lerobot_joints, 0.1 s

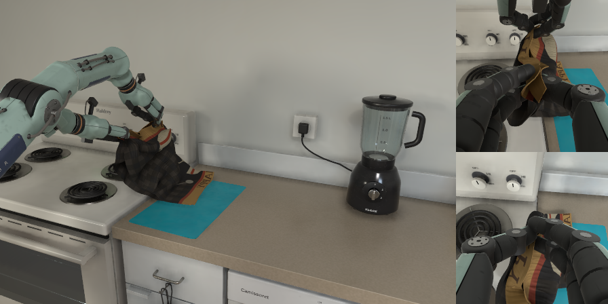R joints -17 59 -8 33 -41 62 89, 933 -138 260, 66 -3 -75, -1 -100 3, 0, tips 0 -5 173, 15 4 176, -15 9 177. L joints -3 60 55 92 74 -82 32, 772 -125 245, 92 -9 -39, -6 -99 8, 0, tips 0 11 176, 15 -4 177, -15 -6 178. Torso joints 486. Camera -138 -862 569, 88 35 -32, 38 -93 1
{"right_j1.pos": -16.7, "right_j2.pos": 58.6, "right_j3.pos": -8.2, "right_j4.pos": 33.0, "right_j5.pos": -41.5, "right_j6.pos": 62.1, "right_j7.pos": 89.0, "right_grip.pos": 0, "right_thumb_x.pos": 0.0, "right_thumb_y.pos": -4.6, "right_thumb_z.pos": 173.4, "right_index_x.pos": 15.2, "right_index_y.pos": 3.7, "right_index_z.pos": 175.8, "right_middle_x.pos": -15.2, "right_middle_y.pos": 8.5, "right_middle_z.pos": 177.2, "left_j1.pos": -3.4, "left_j2.pos": 59.7, "left_j3.pos": 55.3, "left_j4.pos": 92.1, "left_j5.pos": 73.8, "left_j6.pos": -82.1, "left_j7.pos": 32.4, "left_grip.pos": 0, "left_thumb_x.pos": 0.0, "left_thumb_y.pos": 10.7, "left_thumb_z.pos": 176.2, "left_index_x.pos": 15.2, "left_index_y.pos": -4.4, "left_index_z.pos": 176.9, "left_middle_x.pos": -15.2, "left_middle_y.pos": -6.1, "left_middle_z.pos": 178.2, "t1.pos": 485.9}

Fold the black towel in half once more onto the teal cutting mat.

{"right_j1.pos": -18.6, "right_j2.pos": 59.2, "right_j3.pos": -8.5, "right_j4.pos": 33.4, "right_j5.pos": -41.6, "right_j6.pos": 64.7, "right_j7.pos": 89.6, "right_grip.pos": 0, "right_thumb_x.pos": 0.0, "right_thumb_y.pos": 10.7, "right_thumb_z.pos": 165.1, "right_index_x.pos": 15.2, "right_index_y.pos": -8.7, "right_index_z.pos": 169.6, "right_middle_x.pos": -15.2, "right_middle_y.pos": -8.0, "right_middle_z.pos": 169.1, "left_j1.pos": 1.9, "left_j2.pos": 56.9, "left_j3.pos": 57.3, "left_j4.pos": 97.7, "left_j5.pos": 73.3, "left_j6.pos": -81.7, "left_j7.pos": 36.7, "left_grip.pos": 0, "left_thumb_x.pos": 0.0, "left_thumb_y.pos": -12.5, "left_thumb_z.pos": 163.5, "left_index_x.pos": 15.2, "left_index_y.pos": 10.3, "left_index_z.pos": 169.2, "left_middle_x.pos": -15.2, "left_middle_y.pos": 13.7, "left_middle_z.pos": 168.2, "t1.pos": 485.6}
